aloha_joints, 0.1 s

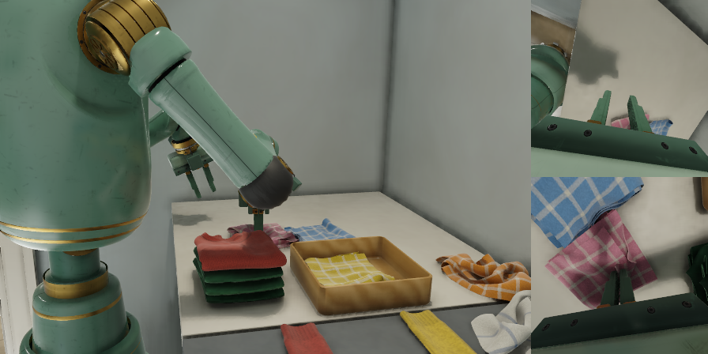R joints 39 25 -63 101 80 -116 -46, 387 -110 818, 0 0 -100, -57 -82 0, 4. L joints 14 13 -43 126 54 -137 -11, 360 93 892, 35 -2 -94, 89 -30 34, 30. Torso joints 380. Base. Camera -233 -977 1222, 58 78 -24, 81 -59 1
[0.239, 0.232, -0.745, 2.197, 0.942, -2.392, -0.185, 0.28, 0.687, 0.444, -1.097, 1.758, 1.398, -2.025, -0.798, 0.04, 0.380, 0.000, 0.000, 0.000]

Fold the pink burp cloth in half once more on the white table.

[0.239, 0.232, -0.744, 2.197, 0.942, -2.393, -0.184, 0.28, 0.692, 0.446, -1.096, 1.767, 1.422, -2.045, -0.747, 0.06, 0.380, 0.000, 0.000, 0.000]
